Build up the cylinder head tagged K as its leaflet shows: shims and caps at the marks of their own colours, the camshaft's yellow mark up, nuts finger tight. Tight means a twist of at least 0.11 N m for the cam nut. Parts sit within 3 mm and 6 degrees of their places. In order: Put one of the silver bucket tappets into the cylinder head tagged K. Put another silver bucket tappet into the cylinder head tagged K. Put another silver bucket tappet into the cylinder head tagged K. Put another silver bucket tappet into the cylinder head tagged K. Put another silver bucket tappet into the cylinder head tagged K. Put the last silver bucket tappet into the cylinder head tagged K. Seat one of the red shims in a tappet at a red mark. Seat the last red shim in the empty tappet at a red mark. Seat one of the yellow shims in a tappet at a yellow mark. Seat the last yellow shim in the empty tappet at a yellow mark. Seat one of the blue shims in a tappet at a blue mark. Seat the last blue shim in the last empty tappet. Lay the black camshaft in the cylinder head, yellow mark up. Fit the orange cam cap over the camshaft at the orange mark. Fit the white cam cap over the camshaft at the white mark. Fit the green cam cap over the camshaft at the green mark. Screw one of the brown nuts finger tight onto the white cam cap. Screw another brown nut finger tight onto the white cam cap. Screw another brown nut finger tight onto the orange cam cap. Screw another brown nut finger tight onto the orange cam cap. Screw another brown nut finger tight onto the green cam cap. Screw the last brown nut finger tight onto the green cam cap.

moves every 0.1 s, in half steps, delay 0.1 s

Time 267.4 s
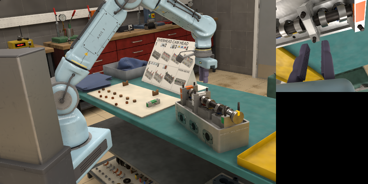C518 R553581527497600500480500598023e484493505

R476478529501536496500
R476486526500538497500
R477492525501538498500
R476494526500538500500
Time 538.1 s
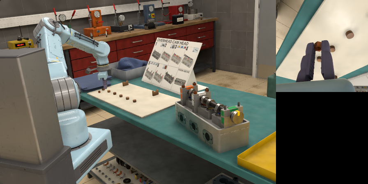C518 R446610621500600501496499600012e398521567

R556468435500462500500
R556468435500462500500e543446470
R555468437498464499500e540452471
R555468436498462499500e542450468
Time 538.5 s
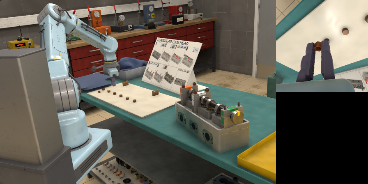C518 R458603607500600501468499595012e407509560

R557468438500462500500
R555470437500462500500
R556468435498464499500
R558468436498464499500
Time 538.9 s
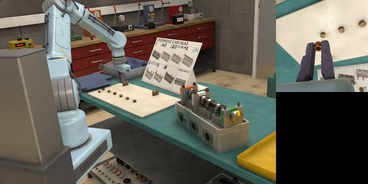C518 R470596593500600501442500582012e418498551

R557470438499462502500
R557470438500462500500
R558468436500462500500
R555468437500464500500e537472458
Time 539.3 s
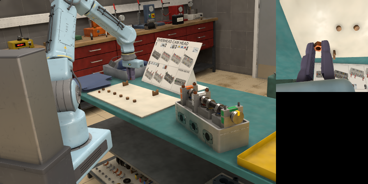C518 R483589579500600501421500562012e429490542

R555472437500464500500
R556476435498462499500
R559480435498462499500
R558482436500464500500
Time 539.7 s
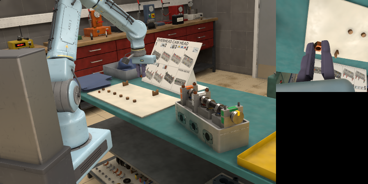C518 R495584565500600500407500537012e437485533

R560482433500466500500
R563484430500468500500
R567488428500468500500
R567492428500468500500
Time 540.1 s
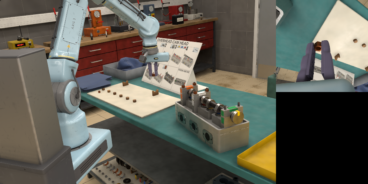C518 R509581550500600500401500512012e447483525

R566496430500468500500
R565498427498468499500e545506480
R568500427500470497500e545508483
R567502428501470498500e549510478
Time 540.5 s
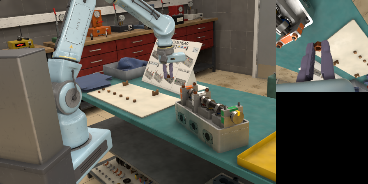C518 R523580534500600500401500489012e457484520

R570500425500468500500
R568500427500468500500
R566502430500468500500
R567502428500468500500
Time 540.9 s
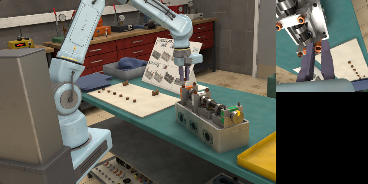C518 R538580518500600500406500465012e469486514

R568502427500470500500
R567502425501470498500
R565502427501470498500
R568500427500468500500e554530466
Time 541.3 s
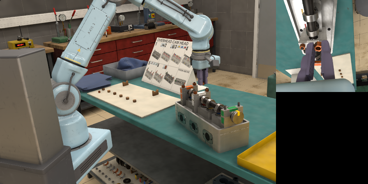C518 R553581502500600501417500444012e481491505

R567500428498468499500e553532464
R564502429498470499500e553530442
R556508429500470500500e549528429
R550514433500470500500e544528425
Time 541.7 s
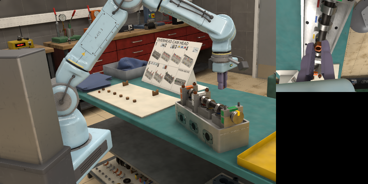C518 R567581486500600500432500426012e492498494

R536520447501476498500e534524437
R524524455501480498500e525520448
R514520467500484500500e516516462
R509514479500488500500e510512472
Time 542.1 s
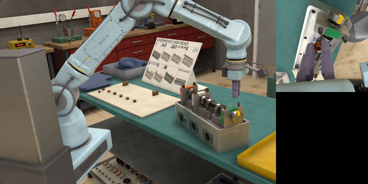C518 R573586476500600500445500417012e498503482

R505506488
R501502496
hold
hold
hold
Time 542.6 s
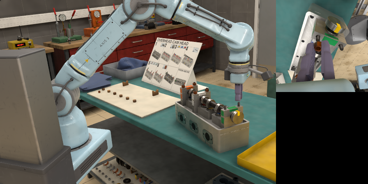C518 R573587475500600500447500415012e498503481

hold
R502504501499502502500
R502506501497504500500e504504495
R502508501e502502491
R500508500500502500500e502500488
R499508502e502502488
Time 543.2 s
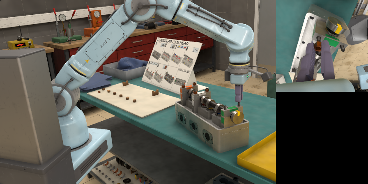C518 R573588475500600499445499416012e499504479

R500508500e500502490
R500504500e500502490
R502504501e500502490
R500504500e502502488
